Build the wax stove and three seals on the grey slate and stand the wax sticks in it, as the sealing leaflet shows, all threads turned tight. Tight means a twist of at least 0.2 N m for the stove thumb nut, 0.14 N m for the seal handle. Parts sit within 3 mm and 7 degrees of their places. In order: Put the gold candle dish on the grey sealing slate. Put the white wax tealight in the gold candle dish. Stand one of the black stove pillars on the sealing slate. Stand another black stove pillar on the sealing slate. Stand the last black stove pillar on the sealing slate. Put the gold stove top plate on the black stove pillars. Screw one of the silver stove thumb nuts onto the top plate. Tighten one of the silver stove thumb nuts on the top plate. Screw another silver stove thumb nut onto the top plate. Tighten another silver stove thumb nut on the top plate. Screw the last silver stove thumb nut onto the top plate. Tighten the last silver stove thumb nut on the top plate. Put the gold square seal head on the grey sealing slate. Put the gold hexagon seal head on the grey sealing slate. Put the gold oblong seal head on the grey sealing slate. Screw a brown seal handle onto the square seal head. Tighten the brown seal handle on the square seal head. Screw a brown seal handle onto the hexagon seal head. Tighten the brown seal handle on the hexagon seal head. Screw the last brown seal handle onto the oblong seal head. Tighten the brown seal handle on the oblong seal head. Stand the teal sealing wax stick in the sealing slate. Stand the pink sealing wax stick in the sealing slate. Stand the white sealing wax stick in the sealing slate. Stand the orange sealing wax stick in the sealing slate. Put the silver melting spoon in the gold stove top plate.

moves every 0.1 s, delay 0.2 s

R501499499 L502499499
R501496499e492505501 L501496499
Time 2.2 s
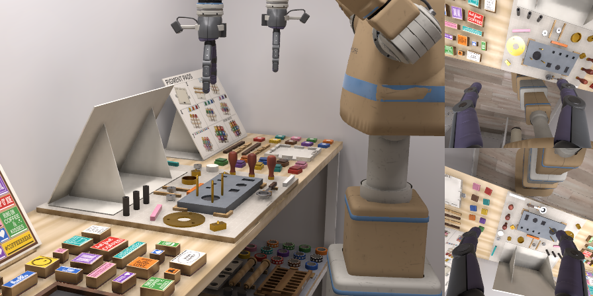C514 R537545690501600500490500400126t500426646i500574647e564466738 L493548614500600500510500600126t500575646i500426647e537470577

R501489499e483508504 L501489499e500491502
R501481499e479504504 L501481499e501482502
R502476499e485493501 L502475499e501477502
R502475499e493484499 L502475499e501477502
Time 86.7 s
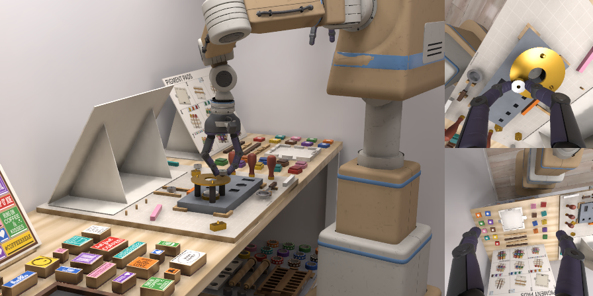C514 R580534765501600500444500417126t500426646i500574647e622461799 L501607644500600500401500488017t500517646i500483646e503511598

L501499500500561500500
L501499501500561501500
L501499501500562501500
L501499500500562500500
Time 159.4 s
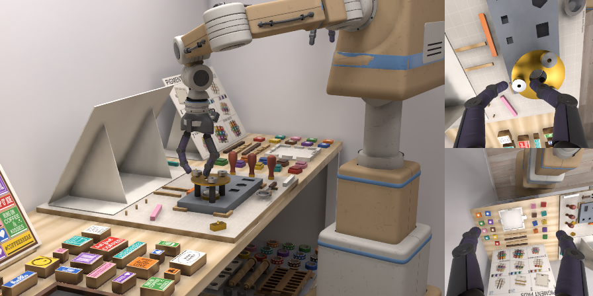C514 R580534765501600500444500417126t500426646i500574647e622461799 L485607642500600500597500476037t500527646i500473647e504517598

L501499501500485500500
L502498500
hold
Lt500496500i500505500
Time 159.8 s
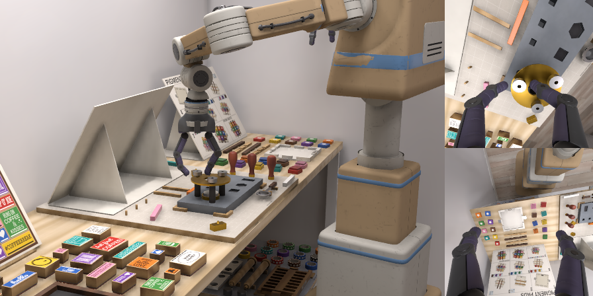C514 R580534765501600500444500417126t500426646i500574647e622461799 L485607642500600500600500510037t500527646i500473647e504518598

hold
Lt500496500i500505500
Lt500496500i500505500
Lt500496500i500505500
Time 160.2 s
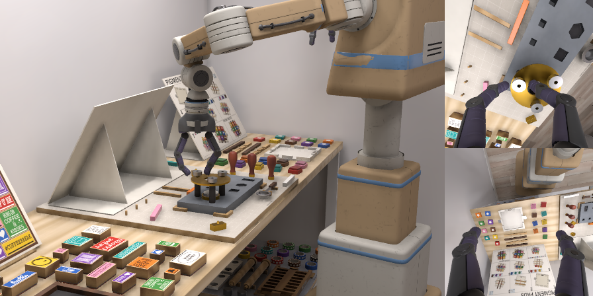C514 R580534765501600500444500417126t500426646i500574647e622461799 L485607642500600500600500509029t500523646i500478647e504517598

Lt500496500i500505500
Lt500501500i500505500
Lt500496498i500507497
Lt500490496i500515494
Lt500485495i500521491
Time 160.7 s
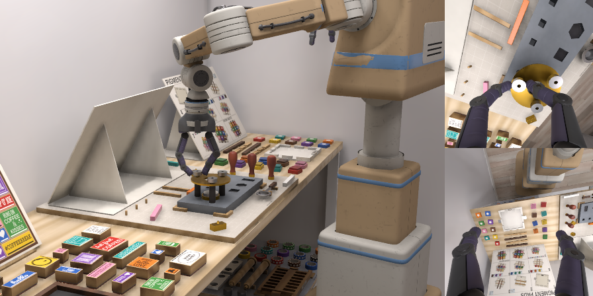C514 R580534765501600500444500417126t500426646i500574647e622461799 L485607642500600500600500509021t500520645i500482646e504517598

L502499500500504500500
L502498500500525500500
L502498500500548501500
L501498500500560501500
L501498500500561500500e497494504
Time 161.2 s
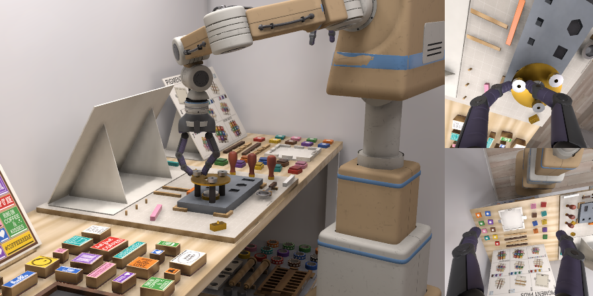C514 R580534765501600500444500417126t500426646i500574647e622461799 L485607642500600500599500486019t500518645i500483646e504517597

L501498501500562500500
L501498501500562500500
L501499500500563500500
L501498500500562500500
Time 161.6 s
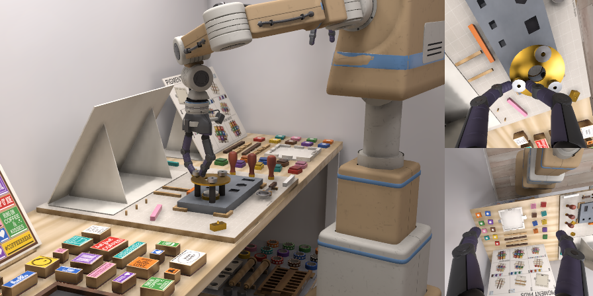C514 R580534765501600500444500417126t500426646i500574647e622461799 L485607642500600500552500415019t500518645i500483646e503515598

L502498500500562500500
L502499500500563501500
L502499500500563501500e498496503
L501498500500563500500
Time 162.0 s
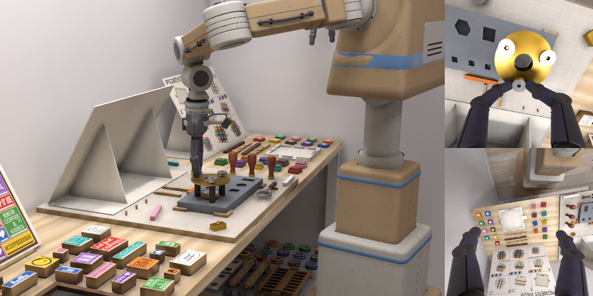C514 R580534765501600500444500417126t500426646i500574647e622461799 L485607642500600500457500410019t500518645i500483646e503515598

L501498500500563500500
L502498500500562500500
L502498500500562500500
L501499500500562500500e497496505
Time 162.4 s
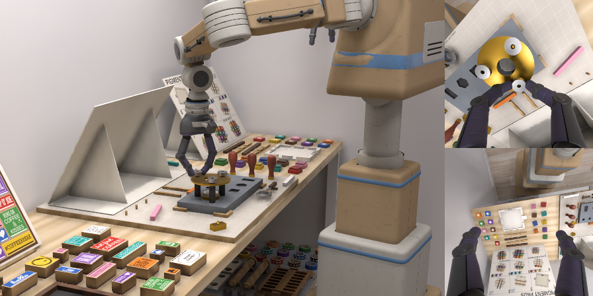C514 R580534765501600500444500417126t500426646i500574647e622461799 L485607642500600500406500467019t500518645i500483646e503513598

L501498500500563501500
L501498500500563501500
L501498500500562500500
L501498500500562500500
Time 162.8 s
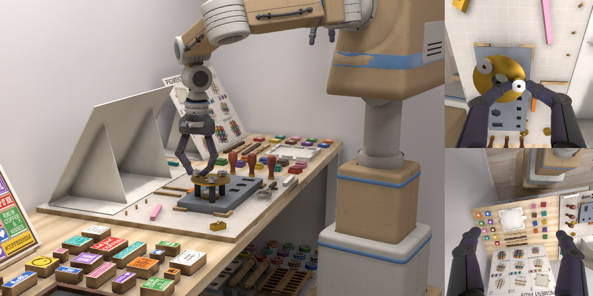C514 R580534765501600500444500417126t500426646i500574647e622461799 L485607642500600500415500553019t500518645i500483646e503512599

L501499500500562500500e498493503
L501498500500564500500
L502498500500562500500
L502499500500563500500
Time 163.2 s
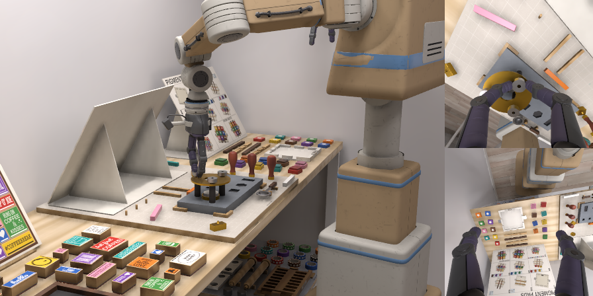C514 R580534765501600500444500417126t500426646i500574647e622461799 L485607642500600500498500600019t500518645i500483646e502510600

L501498500500562500500
L501498500500559500500
L501498500500539500500
hold
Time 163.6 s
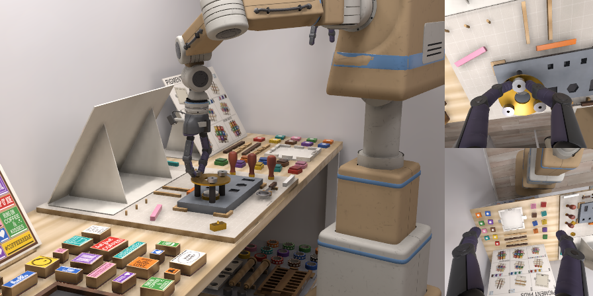C514 R580534765501600500444500417126t500426646i500574647e622461799 L485607642500600500568500573019t500518646i500483646e502509600

L502498500500503500500
hold
hold
L502498500500499500500t500490496i500515494
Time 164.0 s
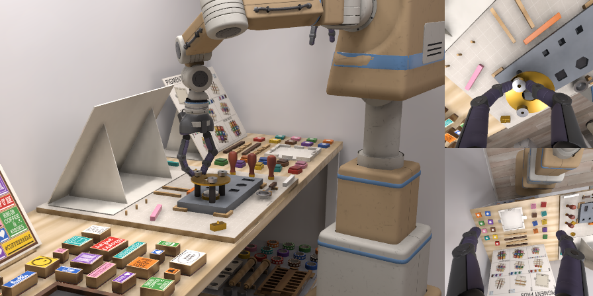C514 R580534765501600500444500417126t500426646i500574647e622461799 L485607642500600500584500555019t500518646i500483646e502509600

L501498500500498500500t500497499i500505498
L501498500500496500500t500501500i500499500
L502498500500491501500t500503500i500497500
L502498500500472501500t500503500i500496500
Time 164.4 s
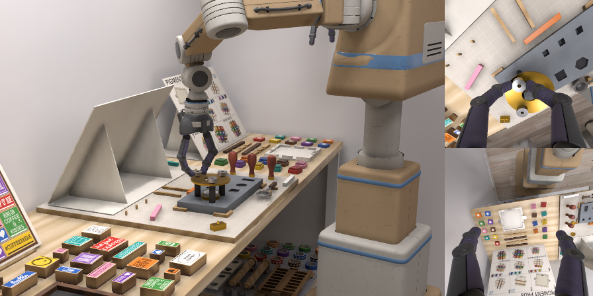C514 R580534765501600500444500417126t500426646i500574647e622461799 L485607642500600500581500558022t500520646i500482646e502509600

L502498500500451500500
L501498500500441500500t500501500e499500502
L501498501500438500500i500498500
L501498501500438501500t500501500
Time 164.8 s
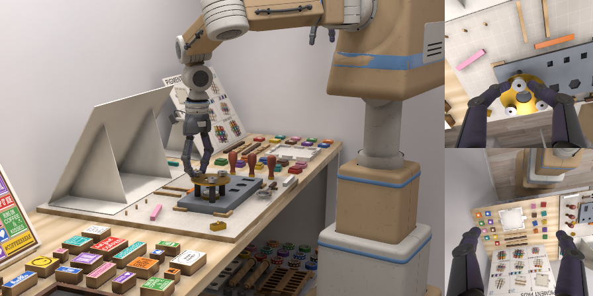C514 R580534765501600500444500417126t500426646i500574647e622461799 L485607642500600500538500593028t500523646i500478646e502510600

L502498500500438500500
L502498500500438500500
L502498500500439500500
L501498500500439500500
